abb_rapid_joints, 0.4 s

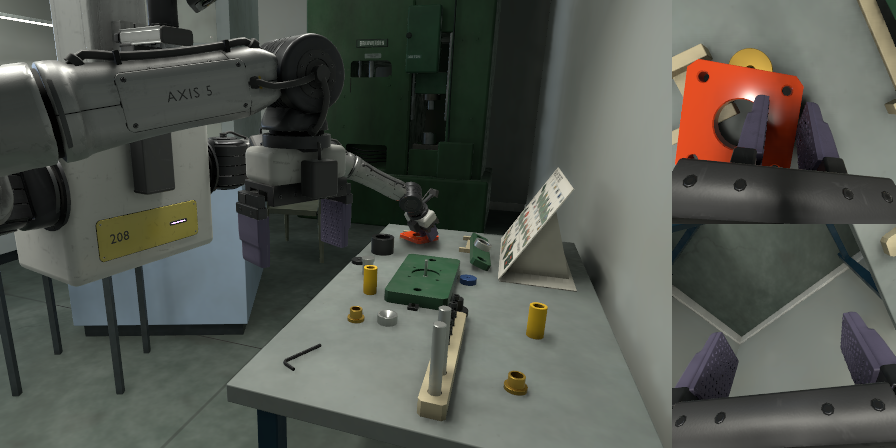R joints 107 33 -87 99 106 -99 85, 503 -126 1138, 0 0 -100, 30 96 0, 94. L joints 89 94 -122 56 77 -34 -134, 273 931 859, 18 58 -79, 92 -39 -7, 28. Torso joints 292. Base. Camera 791 -517 1288, -50 82 -26, 85 52 1
T_ROB_R: MoveAbsJ [107.1,32.8,-87.1,99.2,106.2,-99.5,85.4], vmax, fine, tool0;
T_ROB_R: g_MoveTo 94.0;
T_ROB_L: MoveAbsJ [89.4,93.6,-122.4,56.0,76.9,-34.1,-133.6], vmax, fine, tool0;
T_ROB_L: g_MoveTo 27.9;
Set_torso [292.2];
Set_base [0.0,0.0,0.0];

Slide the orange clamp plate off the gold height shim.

T_ROB_R: MoveAbsJ [106.9,32.8,-87.2,99.2,106.1,-99.4,85.4], vmax, fine, tool0;
T_ROB_L: MoveAbsJ [85.4,97.4,-116.6,66.7,66.3,-35.1,-121.7], vmax, fine, tool0;
T_ROB_L: g_MoveTo 0.0;
Set_torso [293.7];
